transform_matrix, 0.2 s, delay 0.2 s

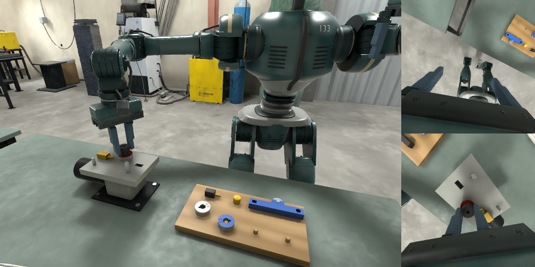R 392 -479 135, 0 0 -100, 75 -66 0, 26. L 310 168 361, 0 0 -100, 0 -100 0, 110. Base. Camera 869 -229 420, -89 -9 -44, -10 100 0
right matrix: 0.659 0.752 0.002 0.392 0.752 -0.659 -0.003 -0.479 -0.001 0.003 -1.000 0.135; gripper: 0.026
left matrix: 1.000 0.001 0.001 0.310 0.001 -1.000 0.001 0.168 0.001 -0.001 -1.000 0.361; gripper: 0.110
base: 0.000 0.000 0.000

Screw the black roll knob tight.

right matrix: 0.653 0.758 0.002 0.392 0.758 -0.653 -0.003 -0.479 -0.001 0.003 -1.000 0.134; gripper: 0.041
left matrix: 1.000 0.002 0.001 0.310 0.002 -1.000 0.001 0.168 0.001 -0.001 -1.000 0.361
